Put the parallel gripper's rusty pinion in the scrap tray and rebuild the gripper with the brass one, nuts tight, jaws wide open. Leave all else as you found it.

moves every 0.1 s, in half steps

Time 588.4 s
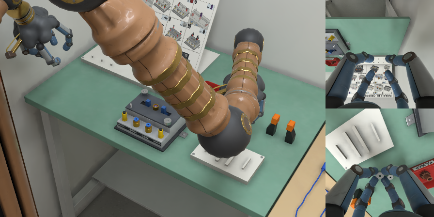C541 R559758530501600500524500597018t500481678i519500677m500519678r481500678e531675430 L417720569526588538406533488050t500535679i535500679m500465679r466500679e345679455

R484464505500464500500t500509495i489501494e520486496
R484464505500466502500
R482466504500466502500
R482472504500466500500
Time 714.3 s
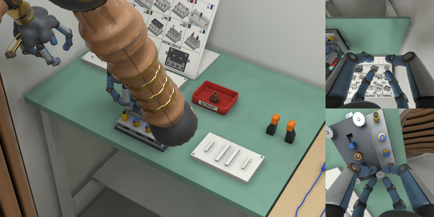C541 R476755548501600500400501503030t500475679i524500679m500524679r475500679e507684449 L417720570526588538406533488050t500535679i535500679m500465679r466500679e346679455

R498498498500398502500
R500498498500398502500
R500498498500398500500
R500498498500398502500
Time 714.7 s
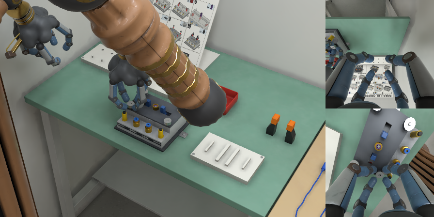C541 R476755548501600500427501432030t500475679i524500679m500525679r475500679e523675456 L417720570526588538406533488050t500535679i535500679m500465679r466500679e346679455

R498496498500402502500
R500496498500420502500
R500498500500444502500
R498502500500470502500
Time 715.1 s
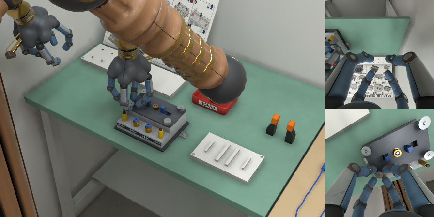C541 R476755548501600500476500403030t500475679i524500679m500525679r475500679e532665462 L417720570526588538406533488050t500535679i535500679m500465679r466500679e346679455

R498504498
R498504498
R498504498
hold
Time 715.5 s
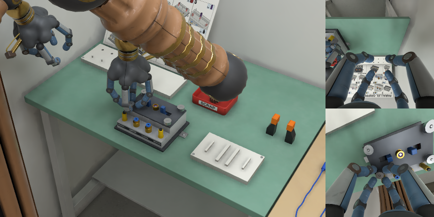C541 R476756548500600500484500401030t500475679i524500679m500525679r475500679e532665463 L417720570526588538406533488050t500535679i535500679m500465679r466500679e345679455

hold
hold
Rt500504500i495500500m500495500r504500500
hold
Rt500504500i495500500m500495500r504500500
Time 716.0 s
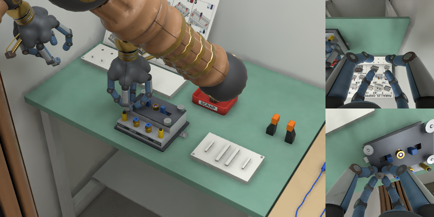C541 R476756548500600500484500401024t500478679i521500679m500522679r478500679e532665463 L417720570526588538406533488050t500535679i535500679m500465679r466500679e346679455

Ri499500500m500499500
Rt500504498i493500496m500494497r506500497
Rt500507496i489500494m500489494r510500495
Rt500507496i488500493m500488493r511500494
Rm500489494
Ri489500494
hold
R498498498500512500500
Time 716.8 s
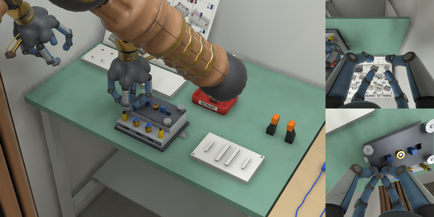C541 R476756548500600500482500402019t500480678i519500678m500519678r481500678e532665463 L417720570526588538406533488050t500535679i535500679m500465679r466500679e346679455

R498498498500532500500
R498498498500558500500
R498498498500584498500t500507496m499489494
R500498498500598498500t500508495i487500493m499487493r512500493
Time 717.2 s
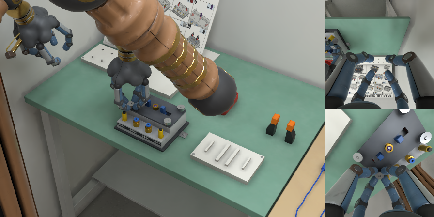C541 R476756548500600500437500422019t500480678i519500678m501519678r481500678e526671458 L417720570526588538406533488050t500535679i535500679m500465679r466500679e345679455

R500498498500602500500t500510495i485501492m499486492r514500492
R500496498500604498500t500510495m499485492
R500496498500604498500i485500491m499485491
R498498498500602498500
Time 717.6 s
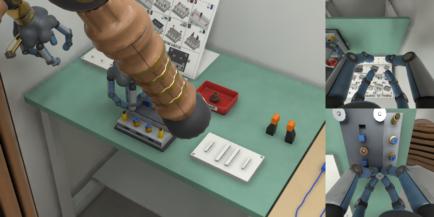C541 R476756548499600500400499491018t500481678i518500678m501519678r481500677e512682451 L417720570526588538406533488050t500535679i535500679m500465679r466500679e346679455

R498498498500602498500
R500496498500602498500
R500496498500602498500
R500496498500602498500
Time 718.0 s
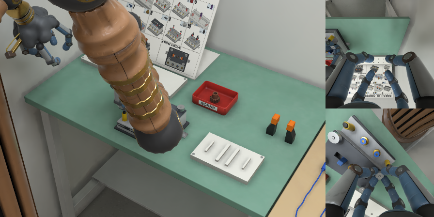C541 R476756548499600499423500564018t500481678i518500678m501519678r481500677e497688446 L417720570526588538406533488050t500535679i535500679m500465679r466500679e346679455

R500496498500602498500
R500496498500602498500
R500496498500602498500
R500498498502600498500
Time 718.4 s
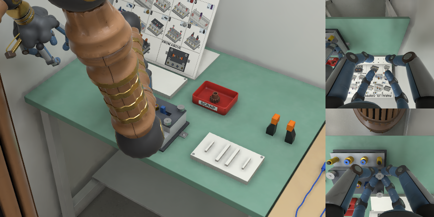C541 R476756548500600499481501598018t500481678i518500678m501519678r481500677e487691445 L417720570526588538406533488050t500535679i535500679m500465679r466500679e346679455

R500496498502598498500e482502496
R500496496500598500500i485500492m497485492
R500498498500598500500
R500496498500596500500
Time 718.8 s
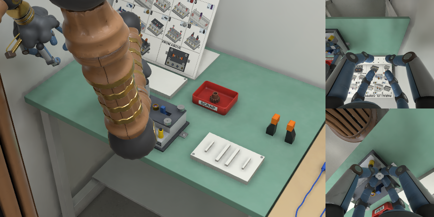C541 R476756548500600499561500579018t500481678i518500678m500519678r481500677e483692445 L417720570526588538406533488050t500535679i535500679m500465679r466500679e346679455

R500496496502596500500
R500498498502598500500
R500496498500598500500
R500496496500596500500
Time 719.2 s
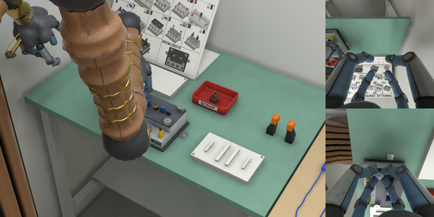C541 R476756548500600500599501516018t500481678i518500678m500519678r481499677e480692444 L417720570526588538406533488050t500535679i535500679m500465679r466500679e346679455

R500496496500596498500
R498496498500598498500
R498496498500596500500
R498496498502594500500
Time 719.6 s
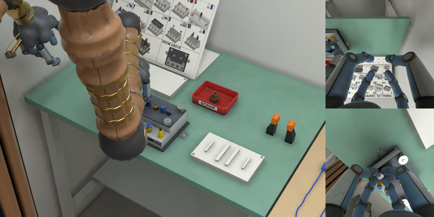C541 R476756548500600500584500445018t500481678i518500678m500519678r481499677e478692444 L417720570526588538406533488050t500535679i535500679m500465679r466500679e346679455

R498496498502592500500
R498496498500592500500
R498496498500582500500e504500502
R498496498500564500500
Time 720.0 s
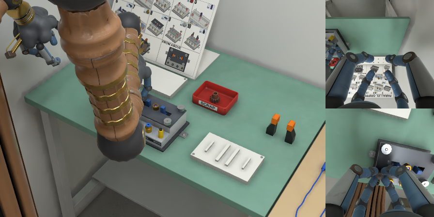C541 R476756548500600500534500406018t500481678i518500678m500519678r481499677e477692444 L417720570526588538406533488050t500535679i535500679m500465679r466500679e346679455

R498496498500540500500
R498496498500516500500
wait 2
Rt500507496i490499495m498489495r510501495
Rt500502499i497500499m499497499r503500499
Rt500499500i501500500m500501500r499500500
Rt500499500r499500500
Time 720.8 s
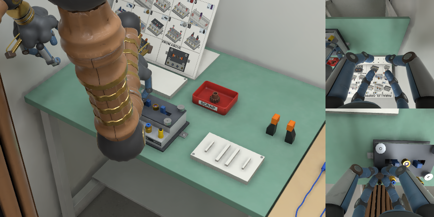C541 R476756548500600500522500402020t500480678i519500679m500520678r480499678e477692444 L417720570526588538406533488050t500535679i535500679m500465679r466500679e346679455

Rt500498499i501500499m500501499r498500499
Ri501500499m500501499
Rt500498500
Rt500499500
hold
R500496496
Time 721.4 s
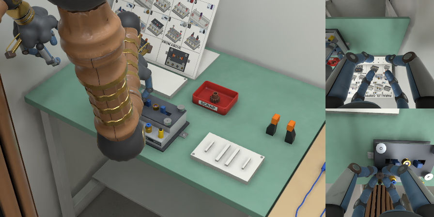C541 R476756548500600500522500402025t500477677i521500678m501522678r478499677e477692444 L417720570526588538406533488050t500535679i535500679m500465679r466500679e346679455

R500492496
R500492496
R500494498500496500500i501500500m500501500
R498496498500476500500t500499501i502500501m499502501r499500501
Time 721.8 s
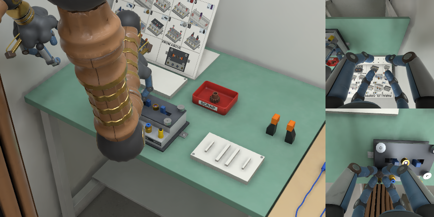C541 R476755548500600500523500403025t500477677i521500678m501522678r478499677e477692444 L417720570526588538406533488050t500535679i535500679m500465679r466500679e346679455

R498498498500452500500i503500501r498500501
R500498498500430500500t500498501m500502501
R500498498500414500500r498500501
R500498498500406500500
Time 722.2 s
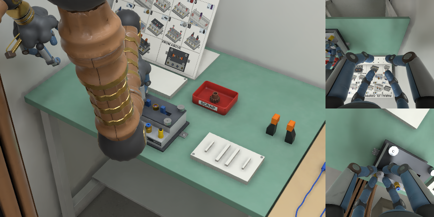C541 R475755548500600500567500426029t500476678i524500679m500524679r476499678e478692444 L417720570526588538406533488050t500535679i535500679m500465679r466500679e346679455

R500498498500404500500
R500500498502404500500
R500500496500404500500e512498499
R500498496500402500500e516498501
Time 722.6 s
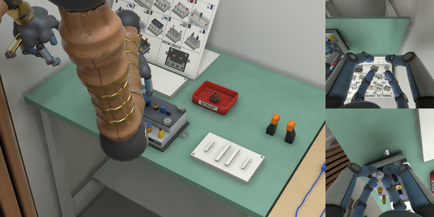C541 R476755548500600500600500491029t500475678i524500679m500524679r476499679e479692444 L417720570527588538406533488050t500535679i535500679m500465679r466500679e346679455

R500498498500402500500
R498500498500404500500
R500498498500404500500
R500498498500402500500
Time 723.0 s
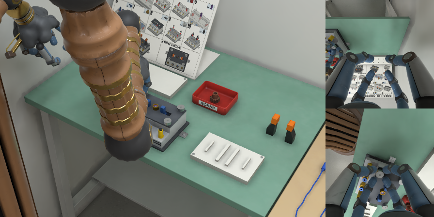C541 R476755548500600500579500561029t500475678i524500679m500524679r476499679e481692444 L417720570526588538406533488050t500535679i535500679m500465679r466500679e346679455

R500498498500402500500
R500500498498404500500e526496506
R500500498498404500500e530494507
R500500498500402500500e526494504
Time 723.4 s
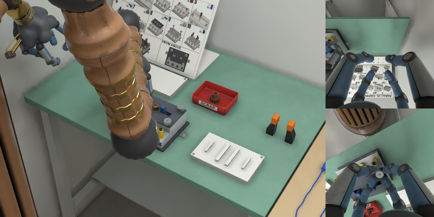C541 R476755548500600500526500597029t500475678i524500679m500524679r476499679e485691445 L417720570527588538406533488050t500535679i535500679m500465679r466500679e346679455

R500498498500400502500e528494503
R500498498500398502500e532492505
R500498498500398500500e538490505
R500498498500398500500e543488508
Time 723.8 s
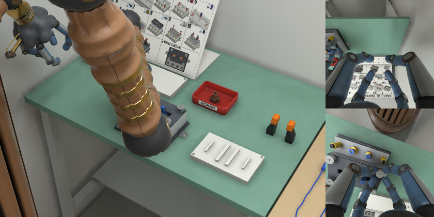C541 R476755548500600500442500582029t500475678i524500679m500524679r476499679e492690445 L417720570527588538406533488050t500535679i535500679m500465679r466500679e346679455

R500498496500398500500e551484511
R500498496500398500500
R500498498500398500500
R500498498500398502500
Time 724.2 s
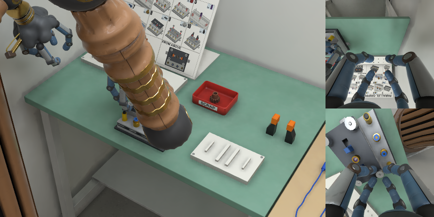C541 R476755548501600500401501517029t500475678i524500679m500524679r476499679e504686448 L417720570527588538406533488050t500535679i535500679m500465679r466500679e346679455

R500498498498398502500
R500498498500398500500
R498498498500398502500
R498498498500400502500
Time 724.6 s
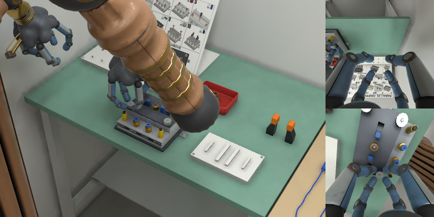C541 R476755548501600500419501442029t500475678i524500679m500524679r476499679e519677454 L417720570526588538406533488050t500535679i535500679m500465679r466500679e346679455

R500498500500400502500
R498496500500406502500
R498496500500426502500
R498498498500452502500
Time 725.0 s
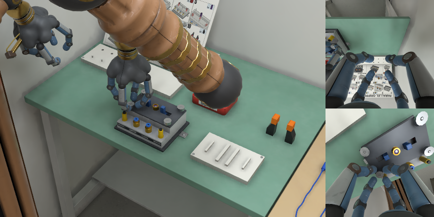C541 R476755548501600500474500403029t500475678i524500679m500524679r476499679e530667461 L417720570526588538406533488050t500535679i535500679m500465679r466500679e345679455

R500502498500478500500
R498504498500494500500
R498504498
R498504498
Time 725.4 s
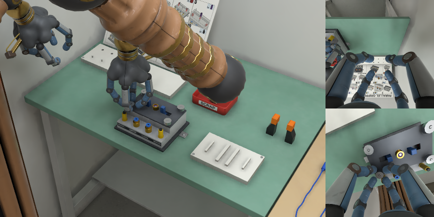C541 R476756548501600500484500401029t500475678i524500679m500524679r476499679e531666462 L417720570526588538406533488050t500535679i535500679m500465679r466500679e345679455

hold
hold
hold
Rt500504500i496500500m500496500r504501500
Ri495500500
